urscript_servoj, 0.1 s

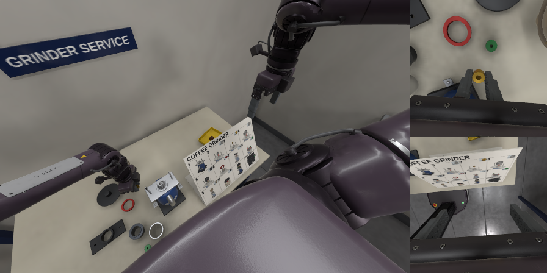R joints 28 141 -16 126 -77 47 112, 284 -427 464, 0 0 -100, 0 -100 0, 110. L joints 86 13 -119 75 -60 3 38, 504 67 84, 0 0 -100, 90 -44 0, 21. Torso joints 805. Base. Camera 116 -50 751, 50 -39 -77, -62 -79 0
servoj([0.4960, 2.4528, -0.2790, 2.2037, -1.3383, 0.8143, 1.9500]) # right
rq_move(0) # right
servoj([1.4923, 0.2250, -2.0830, 1.3085, -1.0402, 0.0562, 0.6683]) # left
rq_move(205) # left
set_torso([0.805])
set_base([0.000, 0.000, 0.0000])

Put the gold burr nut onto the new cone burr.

servoj([0.4965, 2.4527, -0.2806, 2.2029, -1.3385, 0.8137, 1.9483]) # right
servoj([1.5565, 0.2763, -1.9608, 1.4232, -1.1803, 0.0442, 1.0976]) # left
rq_move(255) # left
